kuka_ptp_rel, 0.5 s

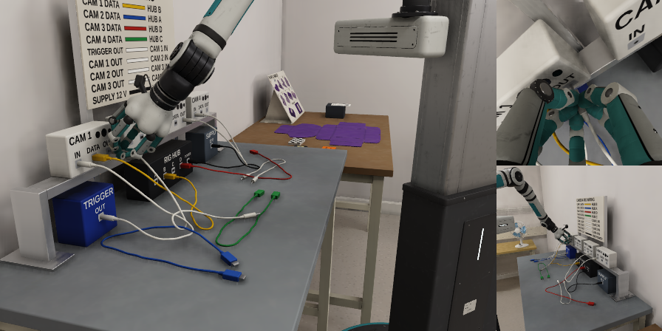R joints -89 67 75 -84 28 -62, 195 747 171, 47 49 -73, -51 -52 -69, 11, tips 0 -12 142, 8 -3 141, 10 9 143, -11 9 143, -9 -3 140. Torso joints 930. Base. Camera -718 922 401, 85 -45 -29, -47 -88 0

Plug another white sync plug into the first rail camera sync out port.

PTP_REL {A1 0.05, A2 0.81, A3 -0.61, A4 -3.34, A5 0.72, A6 2.88}
GRIP(0.3)
SET_thumb({thumb_x 0.0, thumb_y -1.3, thumb_z 0.9})
SET_index({index_x 2.1, index_y -0.9, index_z 1.1})
SET_middle({middle_x 1.0, middle_y 1.3, middle_z 1.0})
SET_ring({ring_x -1.0, ring_y 1.2, ring_z 1.0})
SET_little({little_x -2.3, little_y -0.8, little_z 2.1})
